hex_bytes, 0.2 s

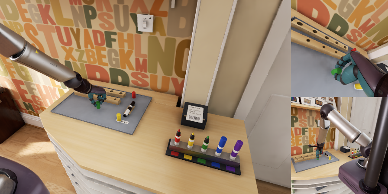R -260 586 739, 0 100 0, 59 0 81, 15, tips 15 28 125, 24 57 126, 7 58 126, -10 40 66, -22 39 59. Base. Camera 643, 0 59 80, 100 0 0

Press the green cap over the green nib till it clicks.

6A882B7107FC800868FFF81087F7C77F87C77DD7FB7BF7DD8008017ED80A8057E4800800800
